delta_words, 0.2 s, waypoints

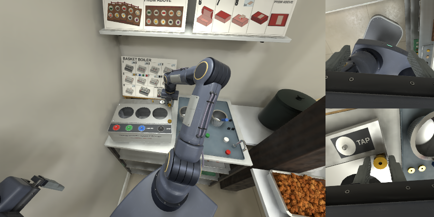R 48 607 582, 0 100 0, 98 0 -22, 33. L -311 384 -3, 0 100 0, 40 0 92, 110. Base. Head -47 48. Camera 765, 0 75 67, 100 0 0

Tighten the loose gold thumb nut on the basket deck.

R right 1 near 1 ccw 28 L right 0 B500500500
